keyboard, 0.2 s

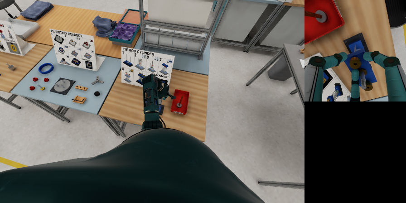R 56 763 450, 1 100 0, -93 1 -36, 42, tips 0 -29 152, 25 15 152, -26 15 152. Base. Camera 1720, 0 87 50, 100 0 0

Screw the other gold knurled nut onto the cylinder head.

> x11 thumb 0 8 0 index -8 -4 0 middle 8 -5 0
